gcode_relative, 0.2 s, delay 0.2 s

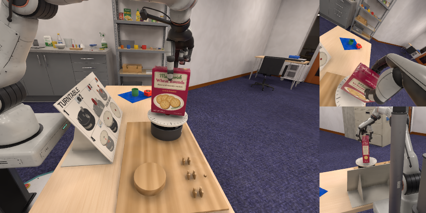R 695 76 1056, 0 0 -100, 29 96 0, 54, tips 22 28 177, 34 103 178, 9 104 178, -14 61 79, -31 60 72. Base. Camera 561 -543 1208, 13 89 -45, 99 -12 5

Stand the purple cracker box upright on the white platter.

G91 G1 X-0.4 Y1.5 Z-4.0 A0.0 B0.0 C0.0 S38.9
